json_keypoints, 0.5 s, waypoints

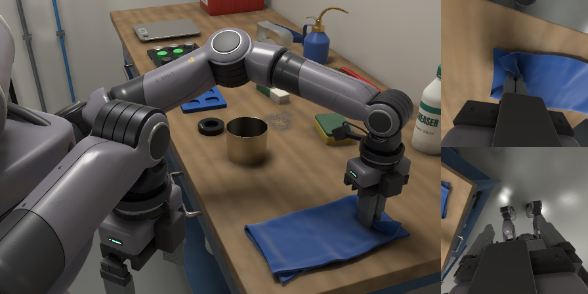R 339 34 1013, 0 0 -100, 0 -100 0, 94. L 537 412 898, 0 1 -100, -66 -75 -1, 6. Camera 604 -294 1464, -38 75 -53, 90 45 -2
{"right": {"points": [338.7, 34.0, 1132.7, 338.8, 91.1, 1012.7, 338.8, -22.9, 1012.6]}, "left": {"points": [536.3, 410.1, 1017.8, 528.1, 401.9, 897.7, 545.5, 421.7, 898.0]}}

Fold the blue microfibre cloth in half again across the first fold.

{"right": {"points": [339.0, 34.1, 1132.6, 339.0, 91.1, 1012.7, 339.0, -22.9, 1012.6]}, "left": {"points": [533.9, 405.8, 1016.8, 524.7, 397.4, 896.7, 542.8, 418.1, 897.0]}}
